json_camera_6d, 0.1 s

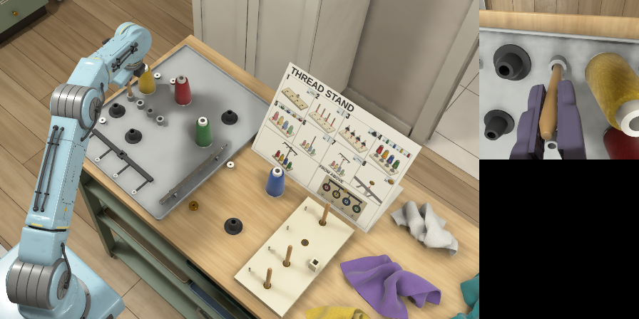R -338 -245 1770, -23 43 87, 44 -75 49, 10. Base. Camera 1464, 2 -54 -84
{"arm": {"position": [-0.338, -0.245, 1.770], "rotation": [-0.866, -0.500, 0.015, 0.442, -0.750, 0.493], "gripper": 0.010}, "base": [0.000, 0.000, 0.000]}

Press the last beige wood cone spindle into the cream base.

{"arm": {"position": [-0.337, -0.254, 1.758], "rotation": [-0.866, -0.500, 0.015, 0.441, -0.750, 0.493], "gripper": 0.000}, "base": [0.000, 0.000, 0.000]}
